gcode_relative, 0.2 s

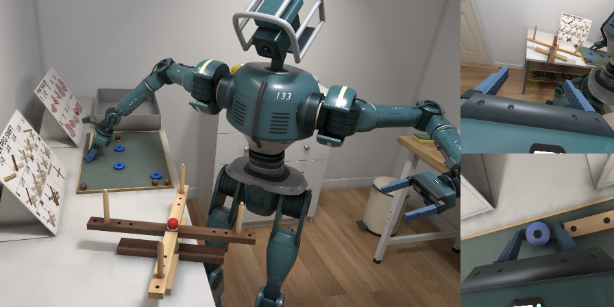R 66 -753 24, 30 -39 -87, -79 -61 0, 64. L 209 426 302, 49 -79 -37, -85 -53 0, 110. Base. Camera 1141 329 796, -83 -34 -44, -42 90 10

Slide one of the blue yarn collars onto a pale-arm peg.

T1 G91 G1 X0.0 Y0.0 Z0.0 A0.0 B0.0 C0.0 S24.5
